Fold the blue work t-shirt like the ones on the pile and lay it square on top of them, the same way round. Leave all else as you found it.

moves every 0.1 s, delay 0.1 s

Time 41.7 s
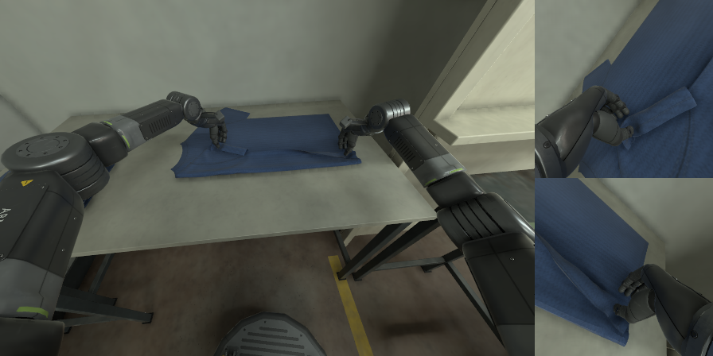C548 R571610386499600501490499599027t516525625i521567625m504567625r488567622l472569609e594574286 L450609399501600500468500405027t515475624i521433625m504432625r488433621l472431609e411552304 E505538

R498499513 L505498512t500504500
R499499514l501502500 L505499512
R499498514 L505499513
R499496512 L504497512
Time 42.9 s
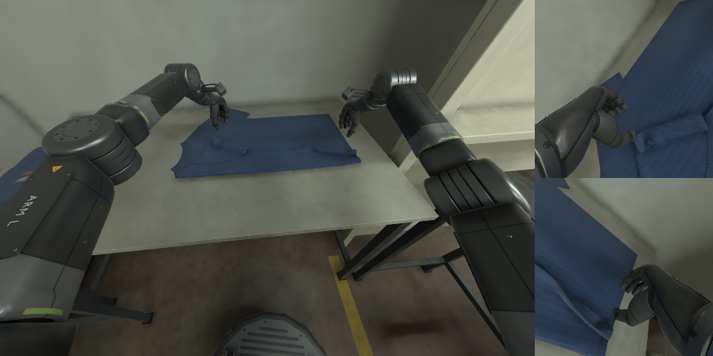C548 R571592394499600501490499599040t515519625i521574625m504574625r488575622l473577609e583561294 L453591407501600500468500405040t515480624i521425625m504426625r488425621l473423609e426547308 E505538

hold
hold
hold
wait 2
R500498497 L500498497
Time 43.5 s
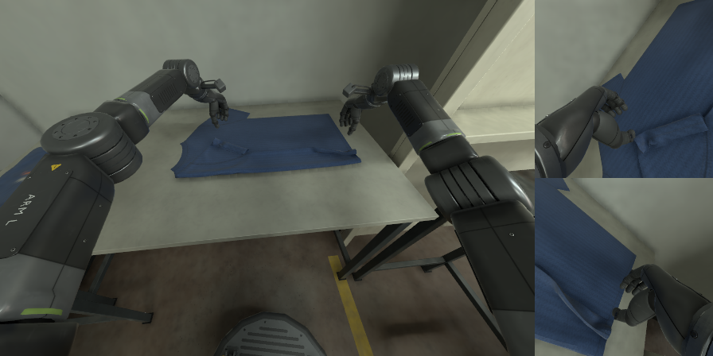C548 R571592394499600501490499599040t515519625i521574625m504574625r488575622l473577609e583560294 L453590407500600500468500405040t515480624i521425625m504426625r488425621l473423609e427546308 E505538

L500498496
hold
hold
L500499498
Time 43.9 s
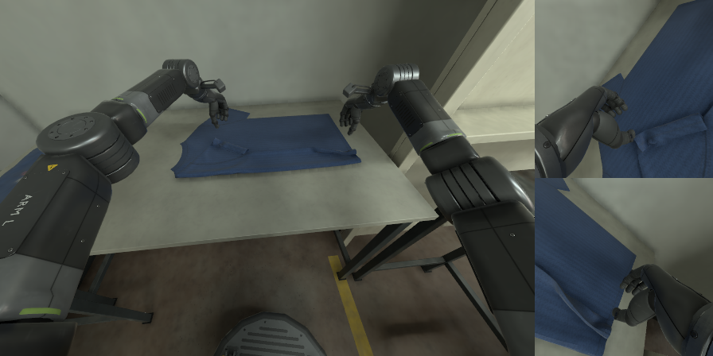C548 R571591394499600501490499599040t515519625i521574625m504574625r488575622l473577609e583560294 L452590407500600500468500405040t515480624i521425625m504426625r488425621l473423609e426546308 E505538

hold
R501498496502500500500e507501497 L500498495502500499500
R502496490505500501500 L500496487505501498500e466495490
R503494485508500501500 L498494480508501497500
R503493481510500501500 L500495476510501496500
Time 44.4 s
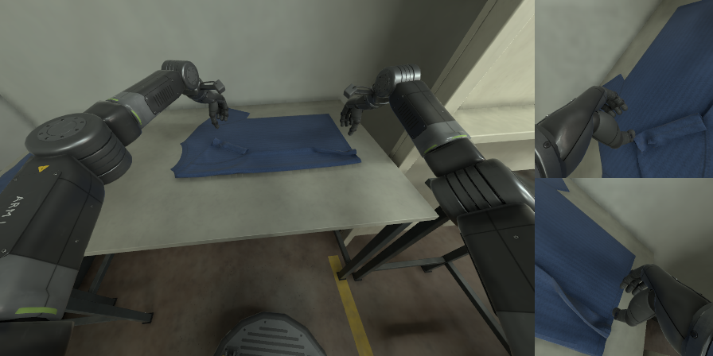C548 R571591393499600503490497599040t515519625i521574625m504574625r488575622l473577609e587561292 L452590405501600503468503405040t515480624i521425625m504426625r488425621l473423609e420545306 E505538

R503495480511500501500 L500496476510501496500
R505499480511500502500 L500498476510502496500
R504502481511500502500 L500499476510502496500
R504507482511500501500 L500503476511501496500
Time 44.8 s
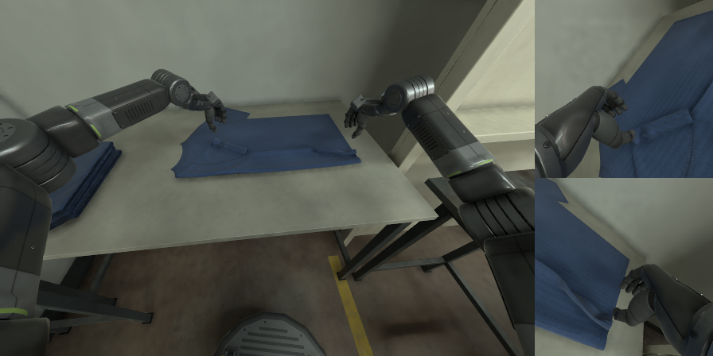C548 R573589387498598518490482598040t515519625i521574625m504574625r488575622l473577609e600570284 L452588397506598516467517407040t515480624i521425625m504426625r488425621l473423609e402544299 E505538

R503511484511500501500 L501507476511501495500
R503515488511500501500 L501512479511501495500
R503516491511500502500 L500515482510502496500
R502517493510499501500 L500518487509502497500e487515489
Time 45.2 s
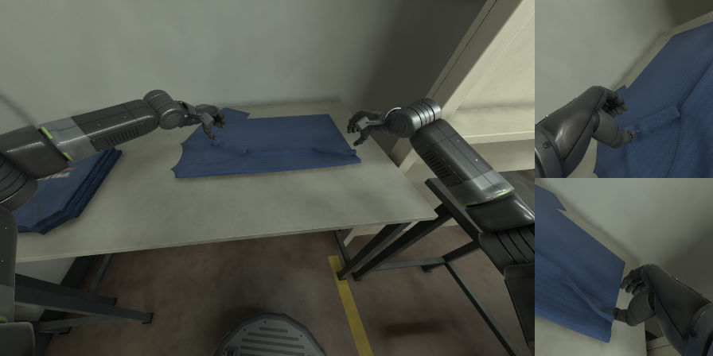C548 R574593382496594533491467594040t515519625i521574625m504574625r488575622l473577609e608578274 L453591389512594531467533412040t515480624i521425625m504426625r488425621l473423609e390547291 E505538

R502517495508499501500 L500520490507501497500
R500517496 L501521493
R500518498 L500522496
R499517499 L501521498
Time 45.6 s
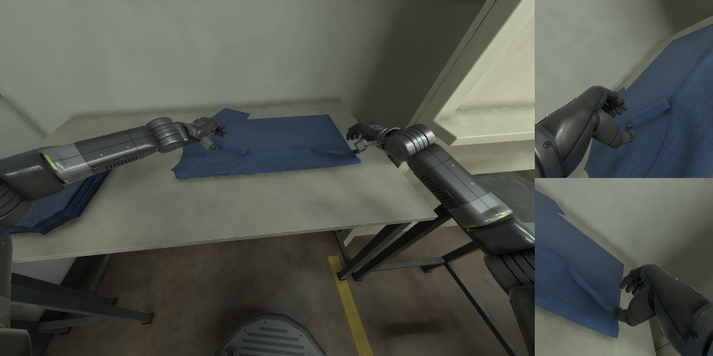C548 R575601380495590543490457590040t515519625i521574625m504574625r488575622l473577609e611584268 L453599386516590540467543416040t515480624i521425625m504426625r488425621l473423609e386554288 E505538

R499516500 L501520500
R499511504 L503512505
R499504510 L505504510
R498499513 L507499514
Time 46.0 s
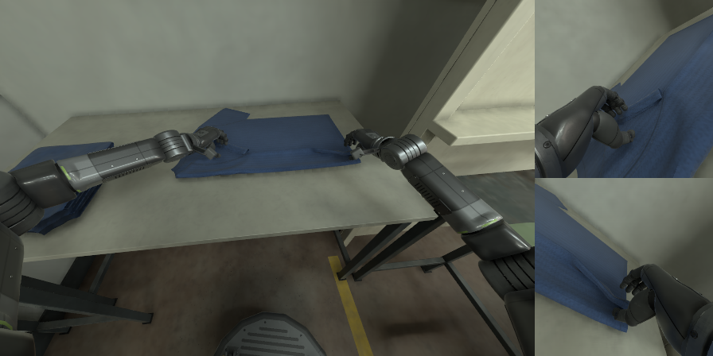C548 R574607381495590543490457590040t515519625i521574625m504574625r488575622l473577609e610587267 L453607386516590539467543416040t515480624i521425625m504426625r488425621l473423609e387558288 E505538

R499498513 L507499516
R498499513 L507498516
R498499513 L507498514501500500500
R498499513 L507498514
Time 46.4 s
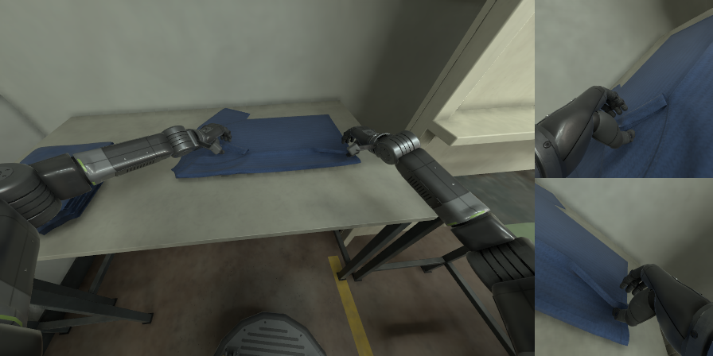C548 R574607386495590542490457590040t515519625i521574625m504574625r488575622l473577609e606586271 L456607393516590539467543416040t515480624i521425625m504426625r488425621l473423609e392558292 E505538

R499499513 L507498514e516495512
R499499513 L507497515
R499498513 L507498515
R499499513 L506499515
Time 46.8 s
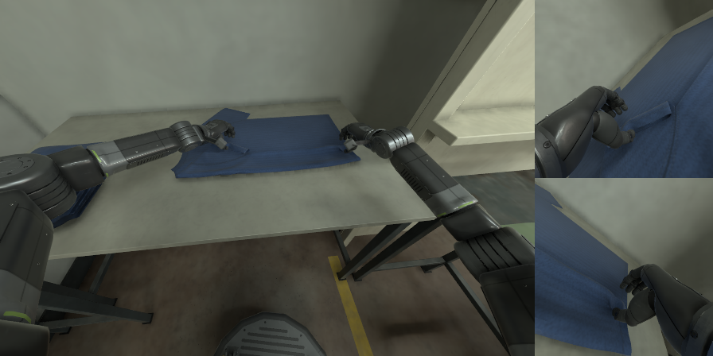C548 R573607392495590542490457590040t515519625i521574625m504574625r488575622l473577609e602585276 L459606399517590540467543416040t515480624i521425625m504426625r488425621l473423609e397556297 E505538

R498498513 L507498514
R499498513 L507498514
R498499513 L507499514
R498499513 L507499515500500500500
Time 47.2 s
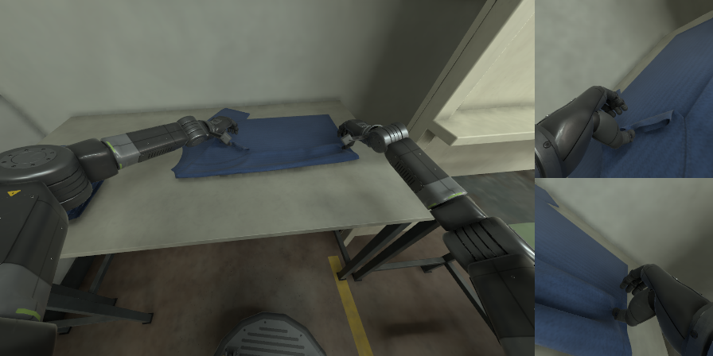C548 R573607397495590542490457590040t515519625i521574625m504574625r488575622l473577609e598583280 L462607405517590540467543416040t515480624i521425625m504426625r488425621l473423609e404555301 E505538

R497499513 L507499515
R498498513 L507498514
R499499513 L507498514
R499499513 L506498514
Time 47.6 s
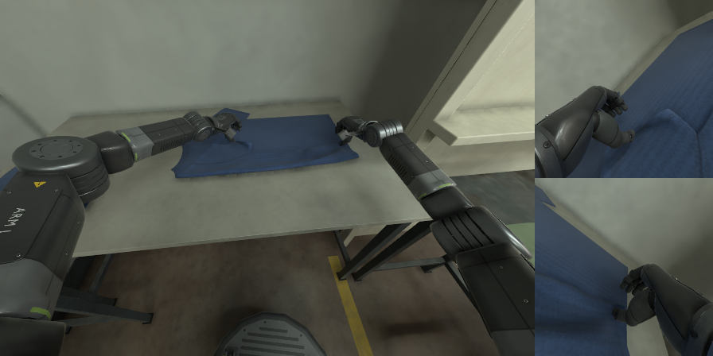C548 R572607403494590542490457590040t515519625i521574625m504574625r488575622l473577609e593581284 L464607411517590539467543416040t515480624i521425625m504426625r488425621l473423609e412554304 E505538

R499497512 L506497514
R499490507 L504490508
R499480503 L502480502
R500473499 L500473498e499486500
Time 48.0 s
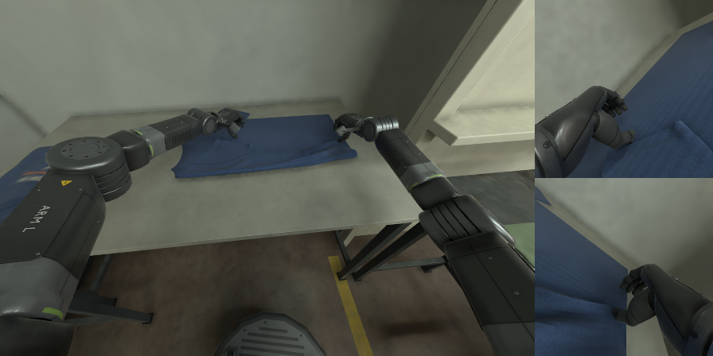C548 R571606408494590542490457590040t515519625i521574625m504574625r488575622l473577609e588577288 L467605416517590539467543416040t515480624i521425625m504426625r488425621l473423609e419555306 E505538

R500472498 L500472498e500485500
R500473498 L500473498
R499474499e502486503 L501475497
R499482499e501489502 L500482497
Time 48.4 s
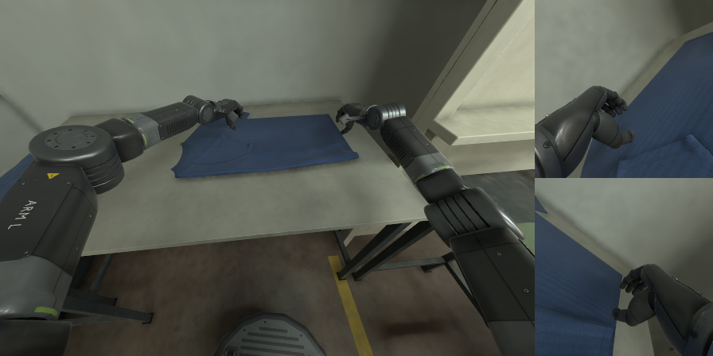C548 R572597408495590543490457590040t515519625i521574625m504574625r488575622l473577609e589574289 L467596417517590540467543416040t515480624i521425625m504426625r488425621l473423609e418550306 E505538

hold
hold
hold
hold
hold
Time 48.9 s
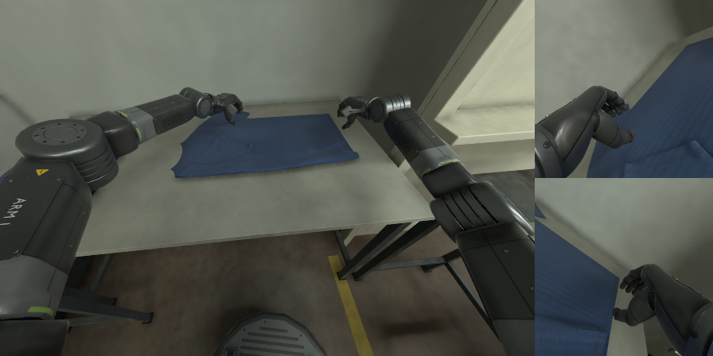C548 R571592408495590543490457590040t515519625i521574625m504574625r488575622l473577609e589571289 L467591416517590540467543416040t515480624i521425625m504426625r488425621l473423609e418548306 E505538

R499498498
R499498497 L500498497 B501500500
R499499496 L500498496 B502500500
R500499495 L500499495 B503500500
R499499494 L499500494 B504499500
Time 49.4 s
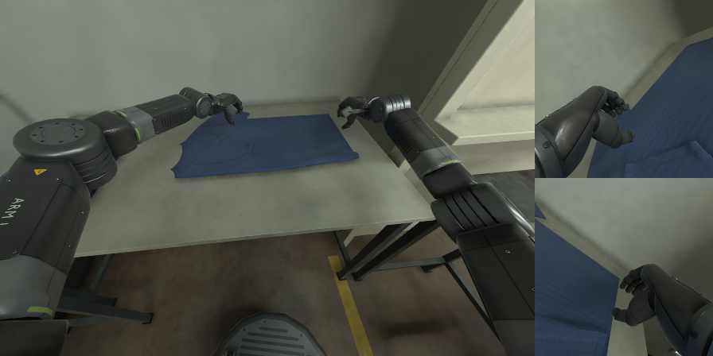C548 R571592407495590543490457590040t515519625i521574625m504574625r488575622l473577609e590571289 L467591416517590540467543416040t515480624i521425625m504426625r488425621l473423609e417547306 E505538

R499499493 L499499493 B505499500
R499499492 L499498491 B506499500
R499499491 L499498490 B507499500
R498498490 L498499489 B508499500
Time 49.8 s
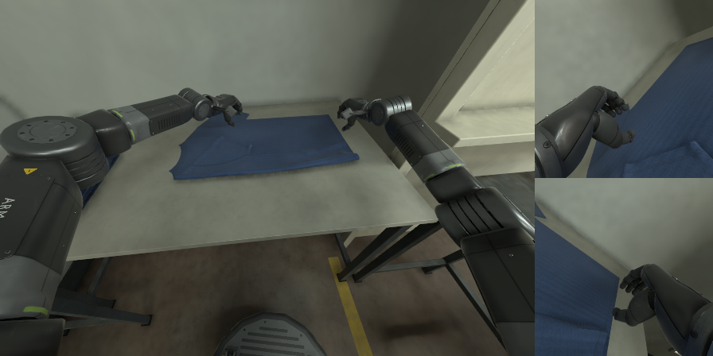C548 R571592405495590543490457590040t515519625i521574625m504574625r488575622l473577609e593573287 L466591413516590540467543416040t515480624i521425625m504426625r488425621l473423609e414545305 E505538

R497499489 L498499488 B509499500
R497499489 L498499487 B510499500
R497499488 L497499487 B511499500
R497498486 L498499486 B511499500
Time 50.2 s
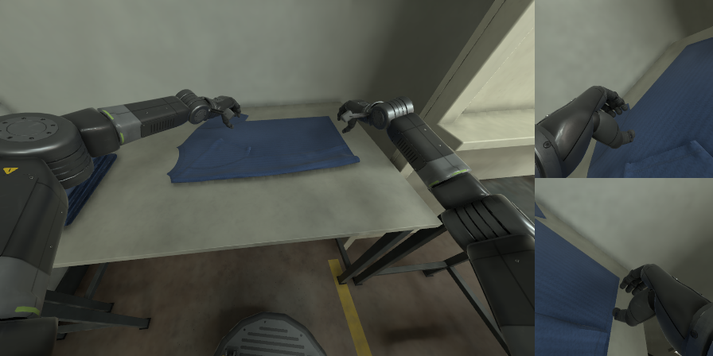C548 R570592401495590543490457590040t515519625i521574625m504574625r488575622l473577609e596575285 L465591409517590540467543416040t515480624i521425625m504426625r488425621l473423609e410543303 E505538

R497499485 L498499485e490495495 B512498500
R497499485 L498499484e490494494 B513498500
R497498485 L497498483 B514498500
R497499484 L497500483 B514498500
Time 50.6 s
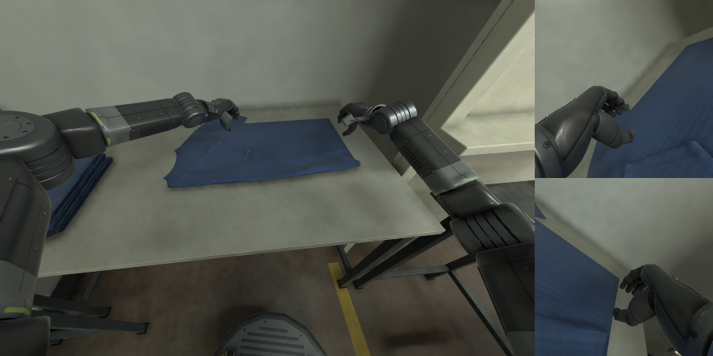C548 R569592396495590543490457590040t515519625i521574625m504574625r488575622l473577609e599577281 L464591405516590540467543416040t515480624i521425625m504426625r488425621l473423609e406542300 E505538

R496499483 L496500482 B514498500
R496499482 L497499482 B515499500
R496499481500500500500 L497499481 B516498500
R496498482 L496499481 B516498500
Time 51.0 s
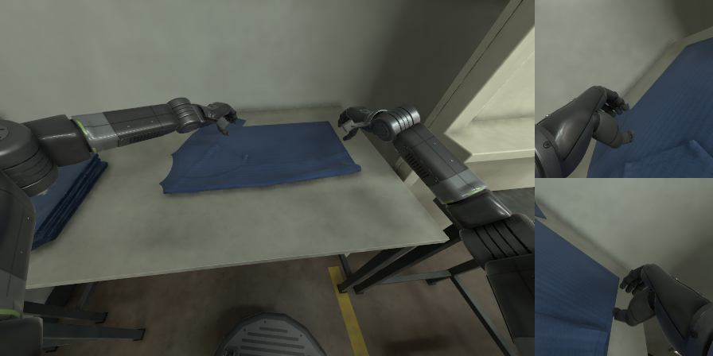C548 R567592389495590543490457590040t515519625i521574625m504574625r488575622l473577609e604579277 L463591397517590540467543416040t515480624i521425625m504426625r488425621l473423609e399543297 E505538

R497500481 L496500481 B517498501
R496499480 L497498481 B517498500
R496498480 L496499480 B517498500
R496499480 L497499480 B517498500
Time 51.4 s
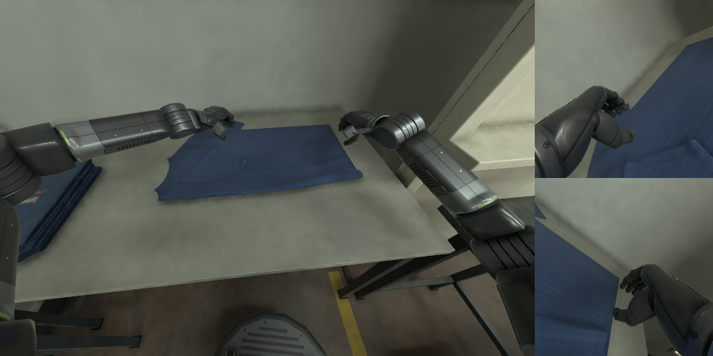C548 R566592383495590543490457590040t515519625i521574625m504574625r488575622l473577609e606581273 L461591391517590540467543416040t515480624i521425625m504426625r488425621l473423609e394544293 E505538

R496498480 L496498479 B518498500
R496500480e509501491 L496500480e489499490 B518497500
R496500481e509500491 L496500480 B517497500
R496499480 L497499480 B517498500
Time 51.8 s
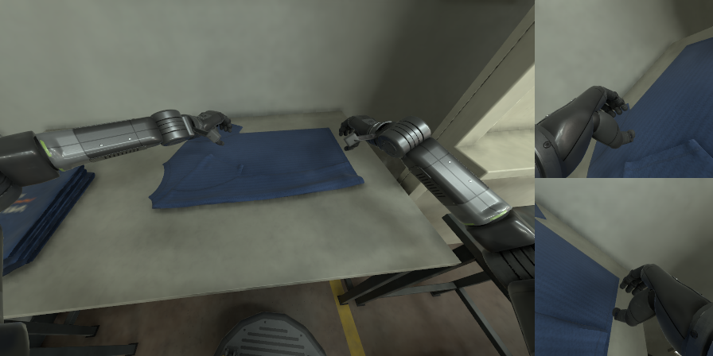C548 R564592375495590543491457590040t515519625i521574625m504574625r488575622l473577609e610582269 L460591383517590540467543416040t515480624i521425625m504426625r488425621l473423609e388544288 E505538

R496498480 L496498479 B517498500
R496498481 L495499481 B517498500
R496500481 L496500481 B517498501
R496499481 L497499481 B517498500
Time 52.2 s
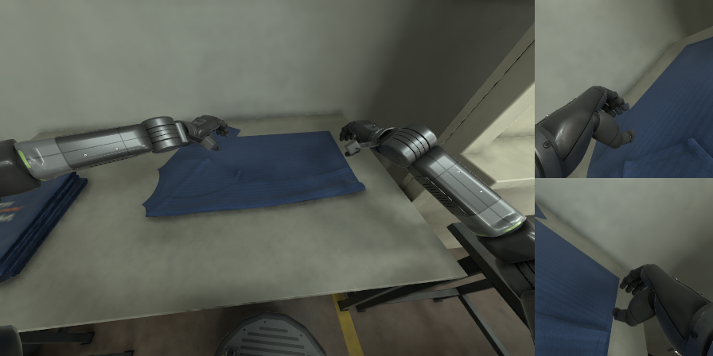C548 R563592367495590543491457590040t515519625i521574625m504574625r488575622l473577609e614582265 L458591375517590540467543416040t515480624i521425625m504426625r488425621l473423609e383545284 E505538

R496500481 L496499482 B517498500
R497498482 L497499482 B516498500
R496498482 L496498482 B515498500
R496499483 L497499482 B514498500
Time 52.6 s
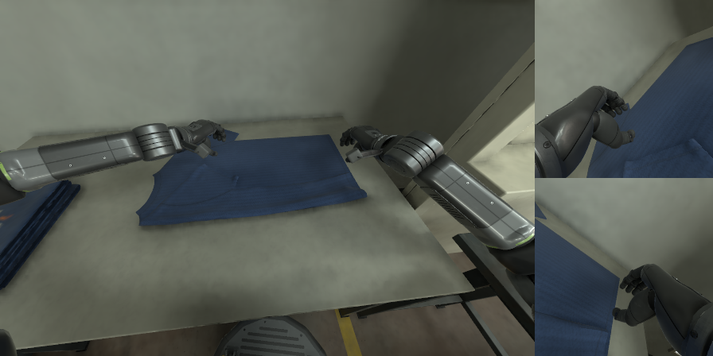C548 R561592360495590543490457590040t515519625i521574625m504574625r488575622l473577609e616583262 L456591368517590540467543416040t515480624i521425625m504426625r488425621l473423609e379546279 E505538

R497499483 L497499483 B514498500
R497499484 L497499484 B514498500
R497500486 L497499486 B513498500
R497499487 L497499487 B512498500
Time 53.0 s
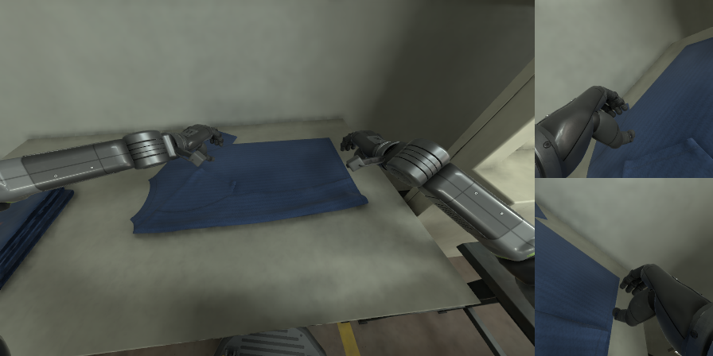C548 R560592355495590543490457590040t515519625i521574625m504574625r488575622l473577609e617583259 L455591363517590540467543416040t515480624i521425625m504426625r488425621l473423609e376547276 E505538

R498498486 L498499486 B511499500
R498499487 L498499487e497498494 B511499500
R498499488 L498499488 B510499500
R498499490 L498499490 B509499501
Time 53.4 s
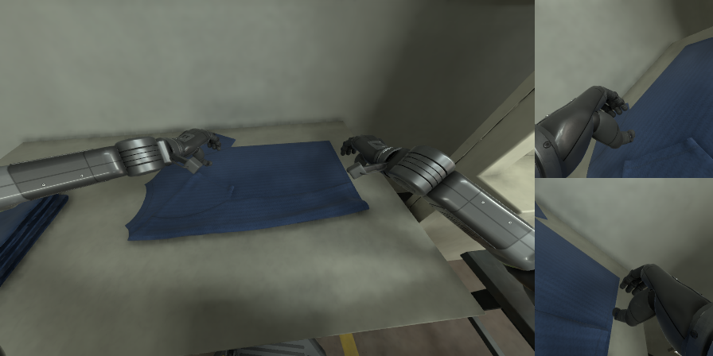C548 R559592350495590543490457590040t515519625i521574625m504574625r488575622l473577609e619584257 L454592359516590540467543416040t515480624i521425625m504426625r488425621l473423609e374548273 E505538

R498500491 L498500491 B508499500
R498499492 L498499492 B507499500
R499499493 L499498493 B506499500
R499498493 L499498493 B505499500
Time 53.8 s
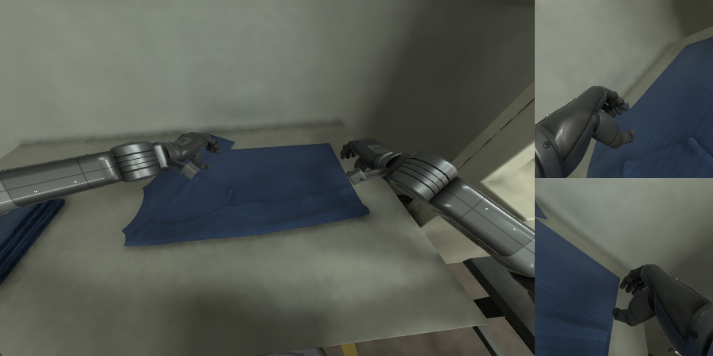C548 R558593347495590543490457590040t515519625i521574625m504574625r488575622l473577609e620584255 L454592356517590540467543416040t515480624i521425625m504426625r488425621l473423609e373548271 E505538

R499499494 L499498494 B504499500
L500499496
R500499497 L500499497 B502500500
hold
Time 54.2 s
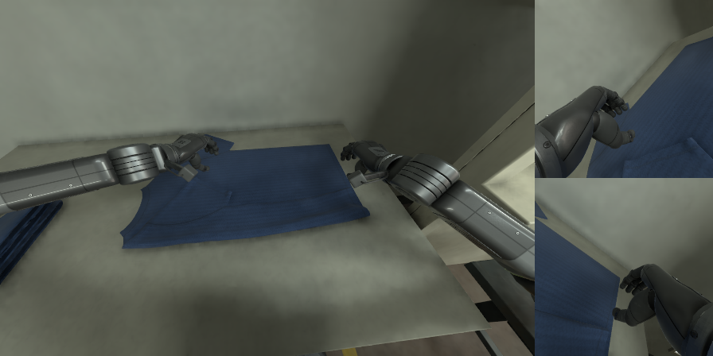C548 R558593346495590543490457590040t515519625i521574625m504574625r488575622l473577609e620584255 L453592354517590540467543416040t515480624i521425625m504426625r488425621l473423609e372548270 E505538

hold
hold
hold
R500500502499500500500 L500499502499500500500
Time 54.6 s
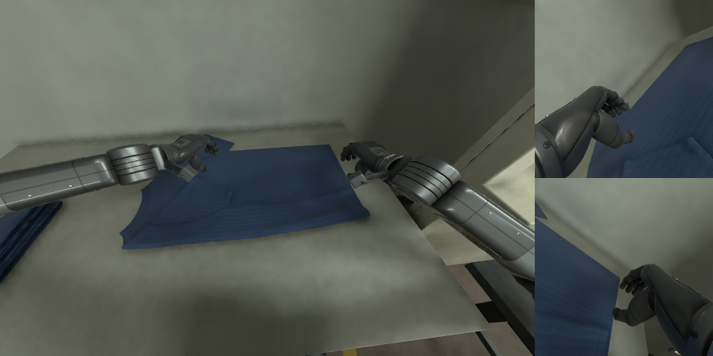C547 R558593345495590543490457590040t515519625i521574625m504574625r488575622l473577609e620584255 L453592354517590540467543416040t515480624i521425625m504426625r488425621l473423609e372548270 E505538

R499501507498500500500t500501500i500499500r500499500l500499500 L499500507t500499500i500501500m500501500r500501500l500501500
R498502514497500500500 L497502515497499501500
R497502520495500500500t500502500i499500500r500498500 L495504521496498502500i500502500
R497503527494500499500i500499500m500499500r500499500l500499500 L494505528494497502500t501496499i500501500
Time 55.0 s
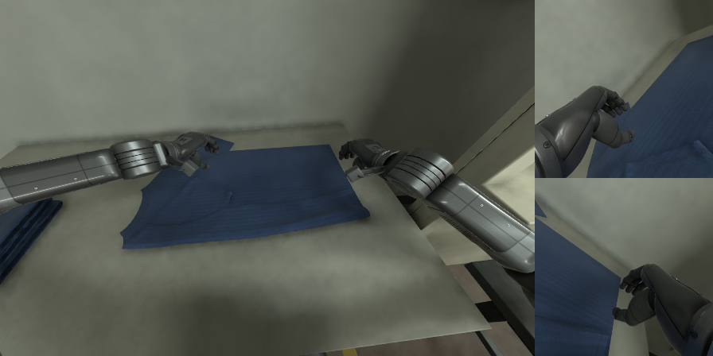C547 R557594351495592539490461592039t515520625i521573625m504574625r488574622l473576609e617584260 L452593359515592536468539414038t515480624i521427625m504426625r488426621l473424609e374547273 E505538

R497504531492500499500t500502500i500498500m500498500r500498500l500498500 L493505533493497502500t500498500m500502500r500502500l500502500
R501500500500500500500t500505499r500499500 L502498494501501500500t500497500i500501500m500501500
Rt501510498i500496499m500498499l500499500 L505495479505502499500t501493499i500503500m500502500r500501500
Rt501510498i500495499m500497499 Lt501488497i500506499m500503499
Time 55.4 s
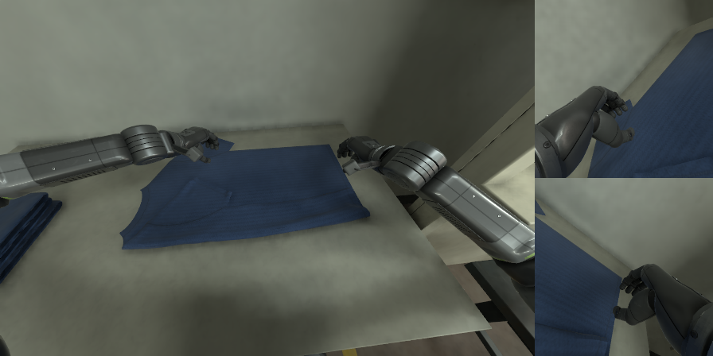C547 R557594352495593538490462592033t515524624i521572625m504572625r488572622l472574609e617584260 L452594362514593534468537413034t515477624i521428625m504428625r488428621l473426609e377546277 E505538

L501498499t501489498i500506499m500504499
Rm500498500 Lt500494499i500505500
Rt499491502i500504501m500502501 Lt499511502i500496501m500498501 B500502500
B500511500
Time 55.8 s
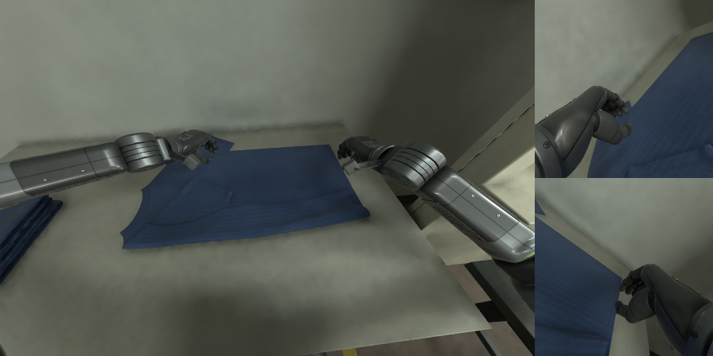C547 R557594352495592538490462592024t516530623i521568625m504570625r488572622l472574609e617584261 L452593361515592536468539414021t516468623i521433625m504431624r488428621l473426609e374548274 E505538

B501525499
B502538499
B502545500
B501541500
